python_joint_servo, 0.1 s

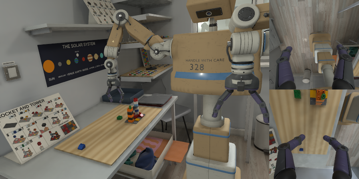R joints -1 136 -57 127 -21 12 19, 139 -554 221, 0 0 -100, -2 100 0, 52, tips 0 -34 146, 0 34 146. L joints 114 10 -100 91 -84 23 -100, 391 120 309, 0 0 -100, 0 -100 0, 126, tips 0 75 146, 0 -74 147. Torso joints 575. Base. Camera 1032 101 591, -84 -48 -27, -47 88 -10
right.servo_j([-0.018, 2.380, -1.002, 2.222, -0.367, 0.216, 0.325])
right.gripper.move(0.052)
right.move_thumb(0.000, -0.034, 0.146)
right.move_index(0.000, 0.034, 0.146)
left.servo_j([1.988, 0.178, -1.752, 1.581, -1.462, 0.401, -1.753])
left.gripper.move(0.126)
left.move_thumb(0.000, 0.075, 0.146)
left.move_index(0.000, -0.074, 0.147)
torso.move(0.575)
base.move(0.000, 0.000, 0.000)

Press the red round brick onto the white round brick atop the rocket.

finish()
